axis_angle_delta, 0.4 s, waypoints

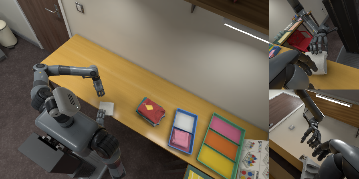R 304 35 821, 80 36 -49, 44 20 87, 76, tips 17 0 124, 28 92 125, 6 93 125, -17 93 121. L 434 146 918, 0 0 -100, 52 85 0, 44, tips 17 -17 123, 26 -77 125, 6 -77 124, -15 -77 121. Base. Camera -33 -331 2115, 48 16 -86, 49 -86 11

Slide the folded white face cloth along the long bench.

right position: 1.5 0.8 0.1; rotation: 0.06 0.08 0.99 1.0; gripper: 7.5; thumb: 0.0 0.1 0.0; index: 0.0 0.0 0.0; middle: 0.0 0.0 0.0; ring: 0.0 0.0 0.0
left position: 0.0 0.0 0.0; rotation: 0.83 -0.29 -0.47 0.1; gripper: 4.4; thumb: 0.0 0.1 0.0; index: 0.0 0.0 0.0; middle: 0.0 0.0 0.0; ring: 0.0 0.0 0.0
base: 0.0 0.0 0.0
